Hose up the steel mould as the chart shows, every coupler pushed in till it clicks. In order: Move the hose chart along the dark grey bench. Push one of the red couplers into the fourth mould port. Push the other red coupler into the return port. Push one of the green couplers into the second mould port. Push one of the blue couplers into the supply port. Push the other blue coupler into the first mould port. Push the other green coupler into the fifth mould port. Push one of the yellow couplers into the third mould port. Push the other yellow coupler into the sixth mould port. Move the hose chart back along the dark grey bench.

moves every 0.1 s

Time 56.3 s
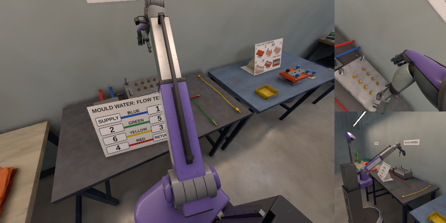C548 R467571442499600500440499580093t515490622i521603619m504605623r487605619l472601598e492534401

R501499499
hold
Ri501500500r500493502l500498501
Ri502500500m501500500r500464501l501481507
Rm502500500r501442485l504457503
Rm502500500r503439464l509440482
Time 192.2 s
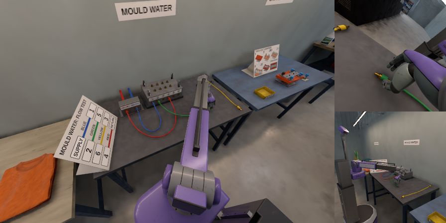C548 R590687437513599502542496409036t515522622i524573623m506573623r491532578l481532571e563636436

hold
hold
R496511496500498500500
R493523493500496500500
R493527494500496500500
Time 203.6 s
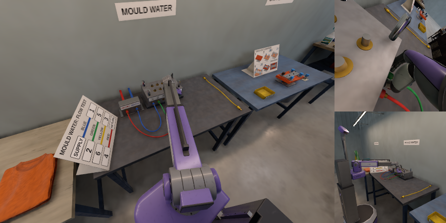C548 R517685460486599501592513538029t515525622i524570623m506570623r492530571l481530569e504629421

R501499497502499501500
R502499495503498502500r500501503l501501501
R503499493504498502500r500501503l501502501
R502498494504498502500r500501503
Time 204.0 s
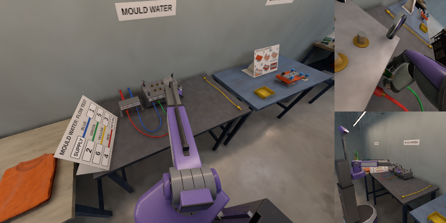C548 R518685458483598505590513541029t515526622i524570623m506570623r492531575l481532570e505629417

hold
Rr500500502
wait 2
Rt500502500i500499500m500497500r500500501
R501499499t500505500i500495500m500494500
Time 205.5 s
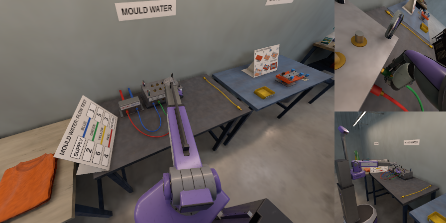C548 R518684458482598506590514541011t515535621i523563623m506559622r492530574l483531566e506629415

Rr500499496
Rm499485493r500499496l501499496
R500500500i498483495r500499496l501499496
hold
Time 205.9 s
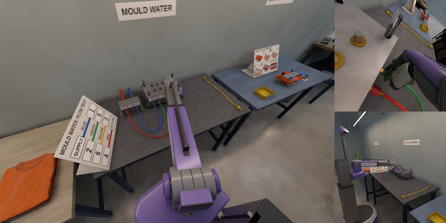C548 R518684457482598506590514541011t516535621i524562623m507559622r492529570l484530561e506629415

Rt502526488i498484495m498486494r500499496l500500498
Rt502525489i497485496m498487494r500499496
Rl501500505
Rl501500505
hold
Rl501500505
Ri498486496
Rm500488495l502500504
hold
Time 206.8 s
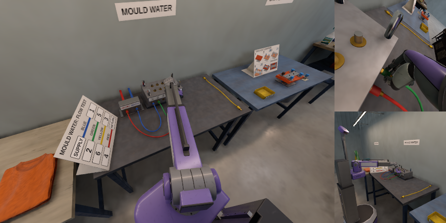C548 R518684458482598506590514541011t516534622i524561623m506558623r493528567l483528564e506629415

hold
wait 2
R497499503
R495499507
R493499509
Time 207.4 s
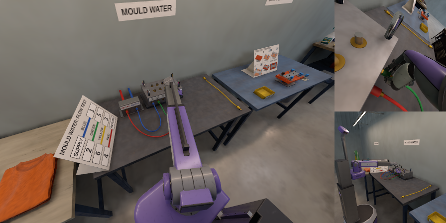C548 R518684459483598505590514541011t514534622i524560622m506558623r493528567l483528564e505629417

R492499510l501500504
R491500512
R490500512l501500504
R491500510l501501504
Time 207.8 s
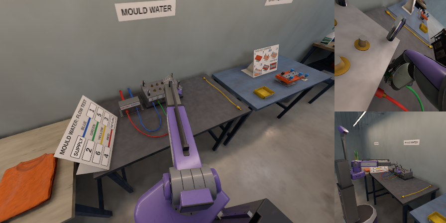C548 R517684461483598505591513540010t514534621i524560622m505559623r493528566l482528568e504629419

Rl501501504
hold
hold
R496501502
R499502495
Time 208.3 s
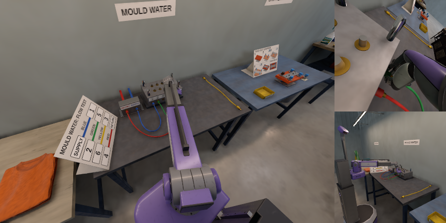C548 R517684460483598505591513540010t514535621i524561623m505559623r493528565l482528571e504629419

R499502495
hold
R498501498t502524489
hold
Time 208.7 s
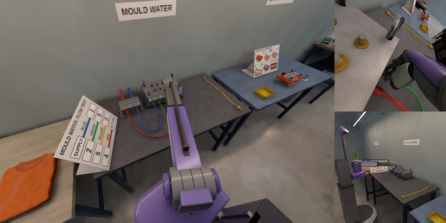C548 R518684458483598506590513541010t516535621i525561623m506559623r493528565l482528571e505629416

Rt499500501i499500500m500502500r499502509l500504500
R498501499t498495501i498503501m500507500
R498500500t498491500i499509500m500511499r499502508
R498500500t498487499i499508499m500515498
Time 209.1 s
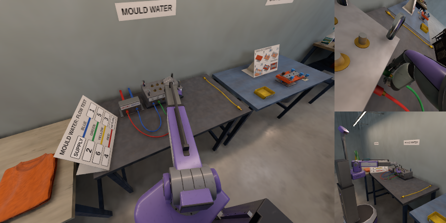C548 R517684459482598506590514541023t515529622i524567624m506567623r492530573l481532572e505629416

Rt500490500i498510499m500511499r500501503
Rt501495500i500505499m500504500
R501497498t501499500i500502500m500499501r500501503
R503487494t500501500r499501503
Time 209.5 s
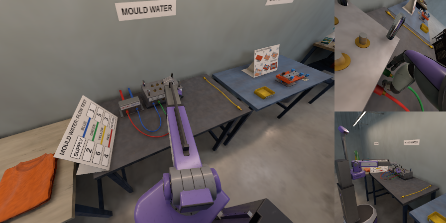C548 R517683458482598506590514541037t515522622i523574623m506574623r492531576l481532572e505629416

R506477489i500499500l501500499
R506473487
R505476488
R503486493
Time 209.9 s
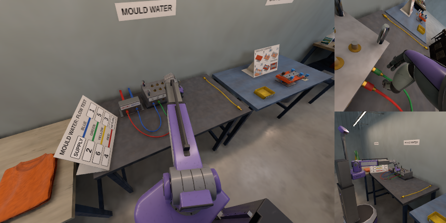C548 R519674454482598506590514541035t515523622i523573623m506573623r491531578l481532571e507621411

hold
hold
hold
hold
B499496500
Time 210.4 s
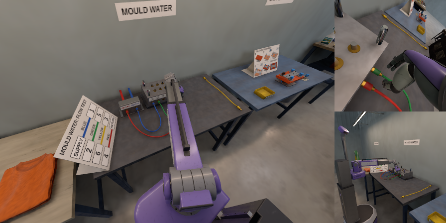C548 R519673453482598506590514541035t515523622i523573623m506573623r491531578l481532571e507620411

B496489500
B494481500
B491473500
B489465499
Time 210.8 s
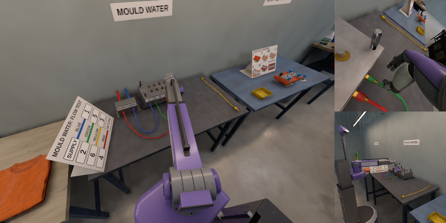C548 R520673453483598506590513541035t515523622i523573623m506573623r491531578l481532571e506620410

R502499500 B487459499
B485452499
B482446499
B481443499
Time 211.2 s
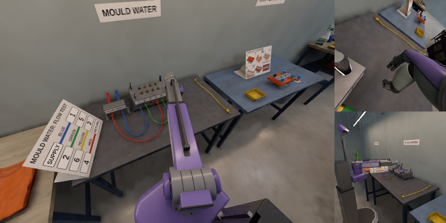C548 R519673453483598506590514541035t515523622i523573623m506573623r491531578l481532571e504620410

B480439499
B480436499
B479435499
B479434499
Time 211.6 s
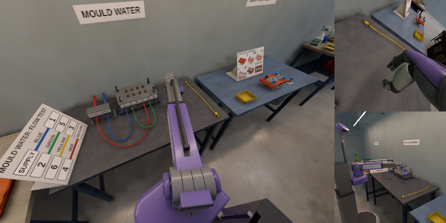C548 R519673453483598506590514541035t515523622i523573623m506573623r491531578l481532571e507620411

B479435499
B479436499
B480438500
B482443500
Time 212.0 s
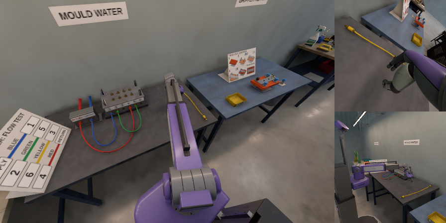C548 R519673453482598506590514541035t515523622i523573623m506573623r491531578l481532571e504620410

B483446499
B484452499
B486459499
B489466499
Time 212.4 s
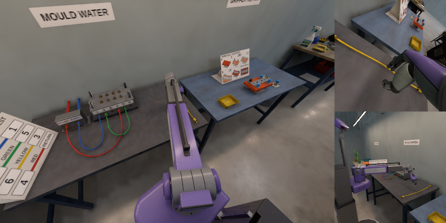C548 R519673453482598506590514541035t515523622i523573623m506573623r491531578l481532571e505620410

B492473500
B494480500
B496488500
hold
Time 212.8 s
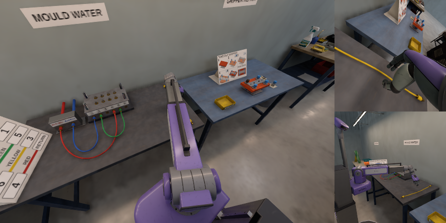C548 R519673453482598506590514541035t515523622i523573623m506573623r491531578l481532571e506620410

hold
hold
hold
R500485499
